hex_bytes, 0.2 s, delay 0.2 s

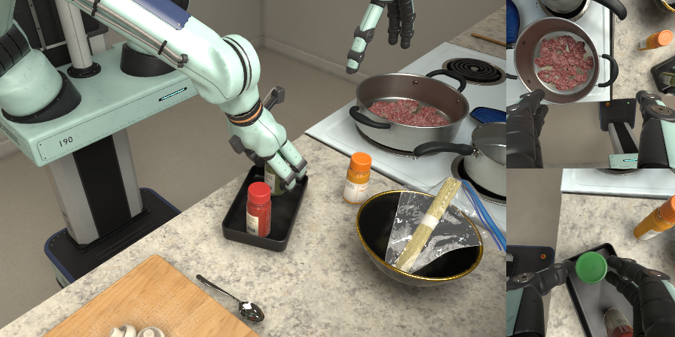R 44 534 660, 30 90 31, 71 1 -71, 55, tips 0 -40 176, 15 37 178, -15 37 178. L 263 379 864, 0 100 0, -70 0 -72, 152, tips 0 91 177, 15 -90 178, -15 -90 178. Camera 597, 0 63 78, 100 -1 0

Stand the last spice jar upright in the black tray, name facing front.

86A80066080080080076B8007AA8008008638008008628009249D988A7DE8449A22638007AC802800856803800856803
